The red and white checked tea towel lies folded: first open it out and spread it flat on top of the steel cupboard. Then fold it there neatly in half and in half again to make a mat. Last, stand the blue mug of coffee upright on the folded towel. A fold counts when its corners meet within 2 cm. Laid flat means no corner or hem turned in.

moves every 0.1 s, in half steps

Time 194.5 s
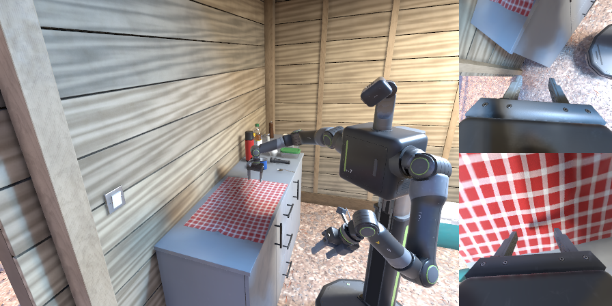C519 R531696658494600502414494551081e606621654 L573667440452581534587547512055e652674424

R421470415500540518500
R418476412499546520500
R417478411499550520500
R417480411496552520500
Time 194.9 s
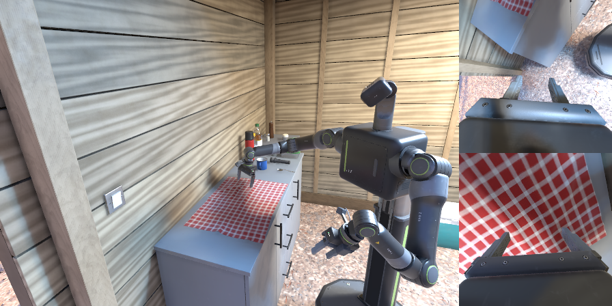C519 R514691641483598506435484575110e597631647 L573667440452581534587547512055e652674424

R418482412493554522500
R421486412493554522500
R421492410490554522500
R421498410488552522500
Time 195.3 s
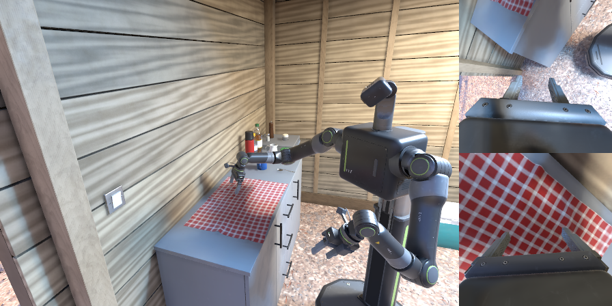C519 R493689618469594510480483596110e584644631 L573667440452581534587547512055e652674424

R421504407486550523500
R421510407487548525500
R424512407487542525500
R428510411489536524500
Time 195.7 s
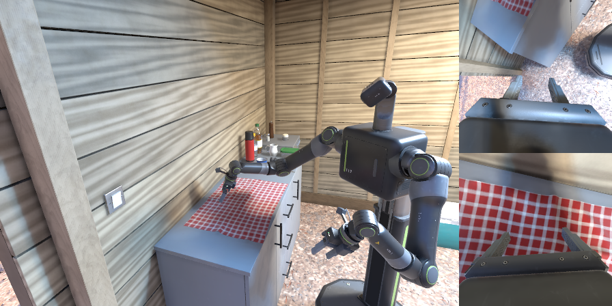C519 R475691598457589514516493598110e572652608 L573667440452581534587547512055e652674424

R439510423491528519500
R449508435493520517500
R460506450495512512500
R469504463498506507500
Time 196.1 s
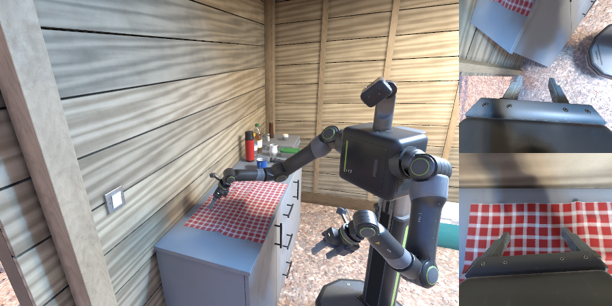C519 R465693585450585516530499595110e564652591 L573667440452581534587547512055e652674424

R484502479
hold
hold
hold
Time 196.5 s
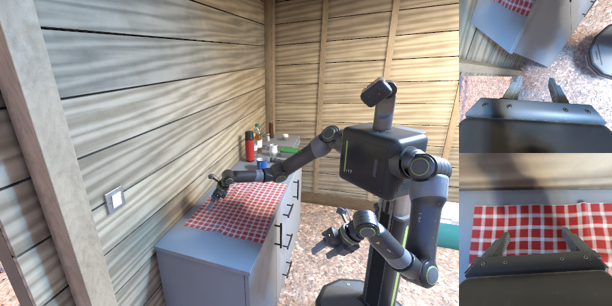C519 R462694582449585517531500595110e562651588 L573667440452581534587547512055e652674424

hold
hold
R503498503
hold
hold
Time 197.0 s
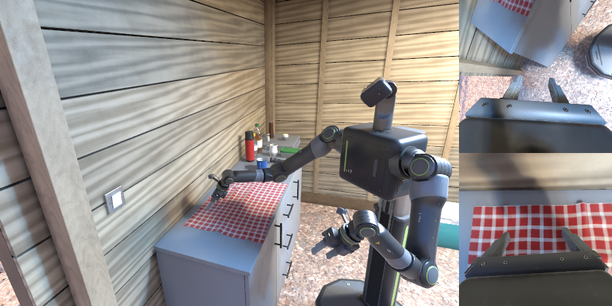C519 R462694583449585517531500595110e562651588 L573667440452581534587547512055e652674424

R503498500
hold
R503500500
R504514499499502501500
R504530499
R503534500
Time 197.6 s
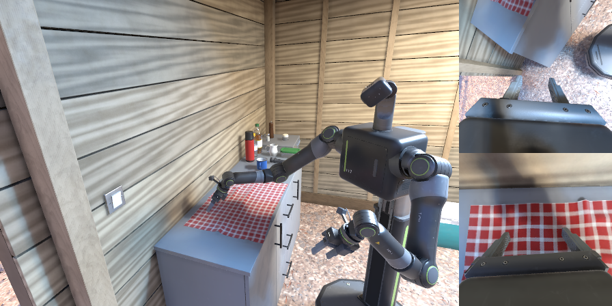C519 R462698583449584517532500595110e563652587 L573667440452581534587547512055e652674424

R501528499
R503522497
R503516497
R496506498
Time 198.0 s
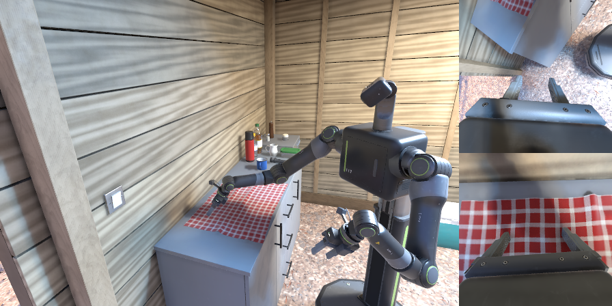C519 R462703583449584517532500595110e563652586 L573667440452581534587547512055e652674424

R490504498501500501500
R485502498501500504500
R487502498501500507500
hold
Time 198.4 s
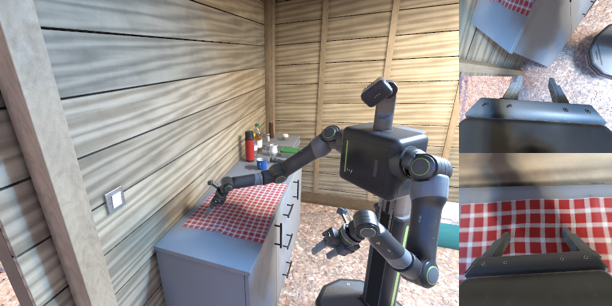C519 R458703582446582518531500595110e561650583 L573667440452581534587547512055e652674424

hold
R503504500
hold
hold
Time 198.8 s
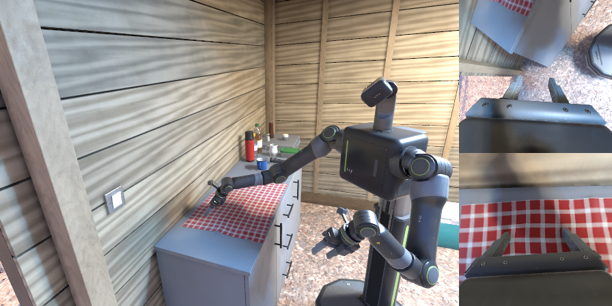C519 R458703582446582518532500595110e561650583 L573667440452581534587547512055e652674424

R502480517501500501490
R502458538503502506490
R501454567504504510460
R501464588505506514460
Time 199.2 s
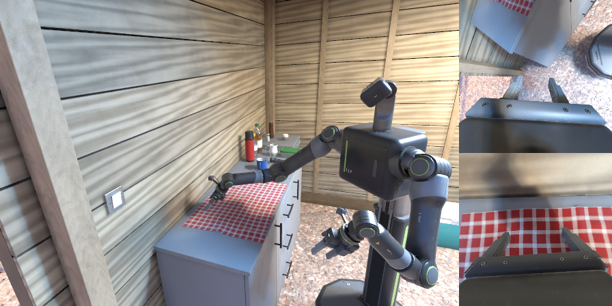C519 R458698588443580520533500595110e563651590 L573667440452581534587547512055e652674424

R499472598505508517460
R499480598505508517460
R499486585505506514460
R499488571505504512461
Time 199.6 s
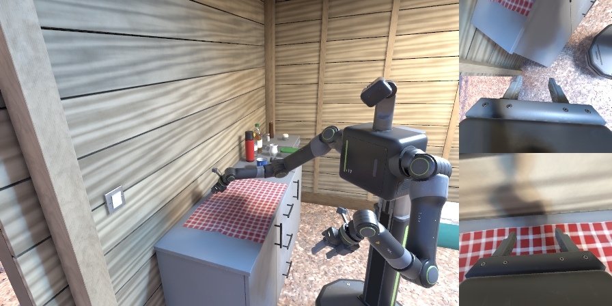C519 R457693611435571527538500592074e566650602 L573667440452581534587547512055e652674424

R503488557505504509500
R502490544503502506500
R503494524
R504496507
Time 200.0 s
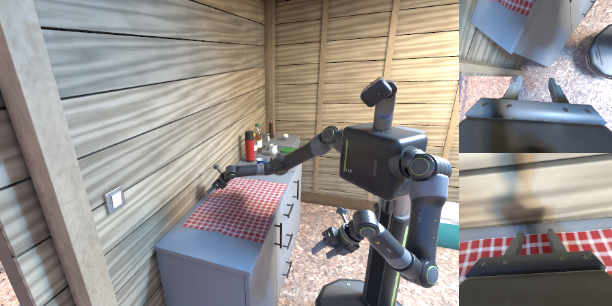C519 R457691621432568529539500592050e568649607 L573667440452581534587547512055e652674424

hold
hold
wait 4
R504496496
hold
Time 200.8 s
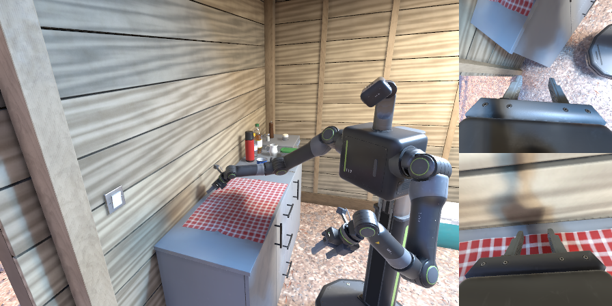C519 R457691621432568529539500592050e568649607 L573667440452581534587547512055e652674424

hold
hold
R500518497501500504500
R497538497503500506500
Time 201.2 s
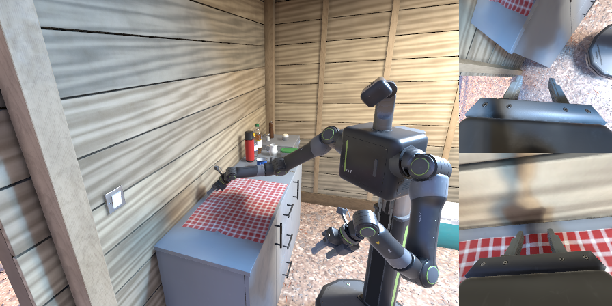C519 R457694621431566529540500592050e568650606 L573667440452581534587547512055e652674424

R500540497501500501500
R501532499499500496500
R503526500
R503518497
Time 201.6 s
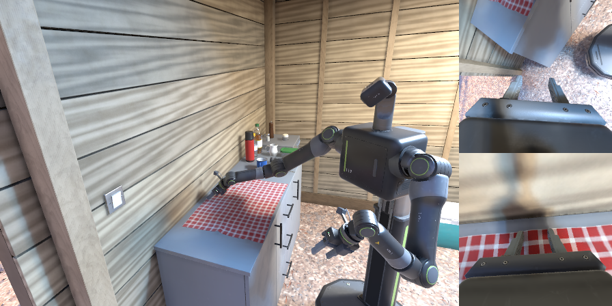C519 R456702621432568529540500592050e566649601 L573667440452581534587547512055e652674424

R506510497
hold
hold
hold
R504502499499500499490
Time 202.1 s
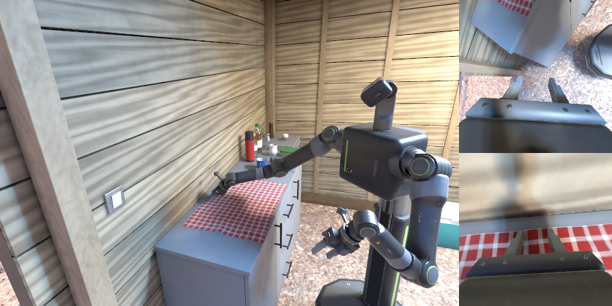C519 R456702621432567529539500592050e565650601 L573667440452581534587547512055e652674424

R504502499499500499490
R504502499500500500490
hold
hold
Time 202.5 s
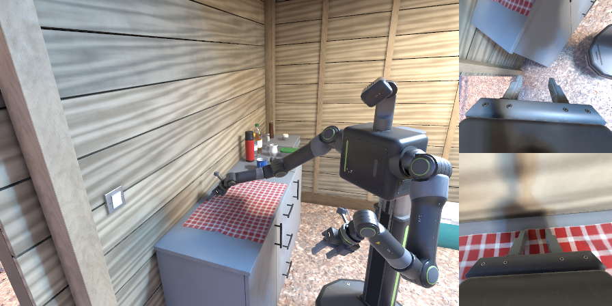C519 R456702620432567529539500592040e565650601 L573667440452581534587547512055e652674424

R506502500499500499490
R506502500499500499490
R504502502500500500490
hold
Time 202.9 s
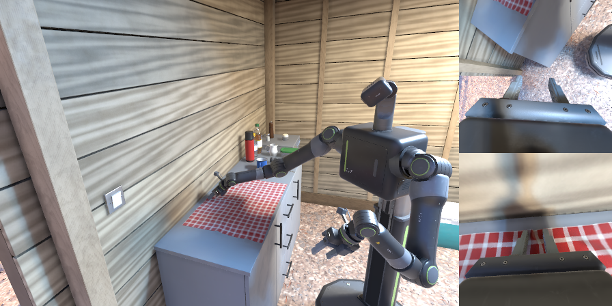C519 R456702621431567529539500592030e565650601 L573667440452581534587547512055e652674424

R504502499500502497490
R504502499500502497490
R504502499500500500490
R506502500500500500490
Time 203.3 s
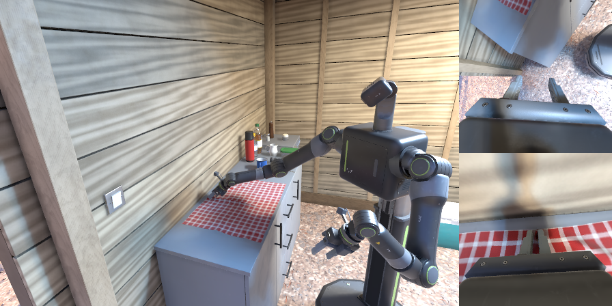C519 R456702620432567529539500592011e565649600 L573667440452581534587547512055e652674424

R506502500499500499495
R506502500499500499495
hold
hold
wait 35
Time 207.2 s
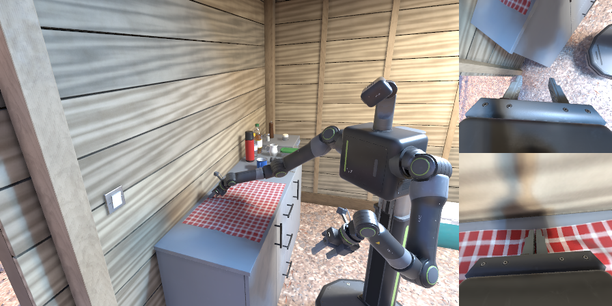C519 R456702620432567529539500592003e565650601 L573667440452581534587547512055e652674424

R508478500
R514454498
R527434491
R540424485500500503500
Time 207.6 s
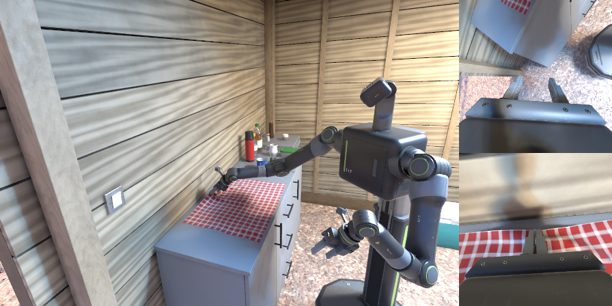C519 R460692619432567529539500592003e570651607 L573667440452581534587547512055e652674424

R546420483501500504500
R546418483503500506500
R549422480503500506500
R553426479501500504500
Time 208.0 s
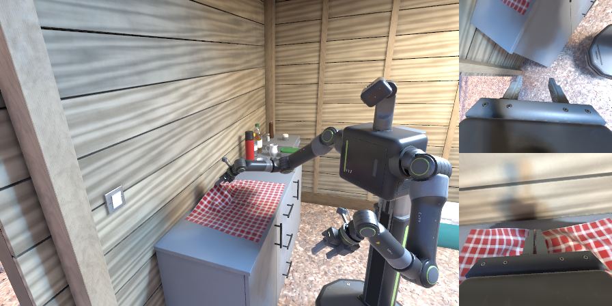C519 R470675615429564530539500592003e578652617 L573667440452581534587547512055e652674424

R561432475503500506500
R567440472503500506500
R575450470503500506500
R579460469503500506500
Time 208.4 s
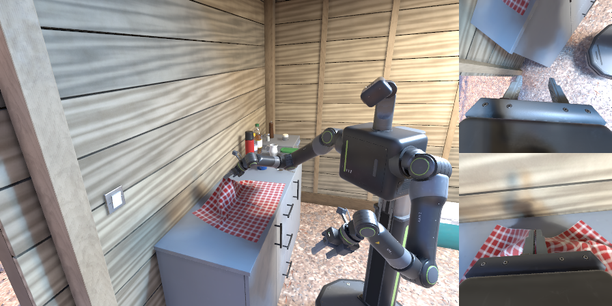C519 R486663609427560531539500592003e586651626 L573667440452581534587547512055e652674424

R582474466503500506500
R584482465504500507500
R585494463504500507500
R584504465503502506500
